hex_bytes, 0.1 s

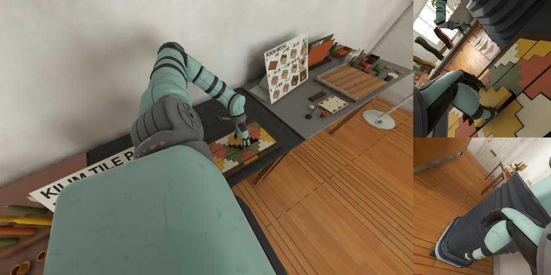R 307 571 -191, 0 100 0, -98 0 -20, 65, tips 13 1 105, 18 78 105, 3 78 105. L 133 578 365, 0 100 1, -50 -1 87, 47, tips 13 -8 105, 17 -68 105, 3 -68 105. Base. Head 66 54. Camera 635, -4 82 57, 100 5 0

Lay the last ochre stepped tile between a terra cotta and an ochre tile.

8008008008008008003348008008008008008008008008008008008008008008009A4800800800800800800800800800800800800800800
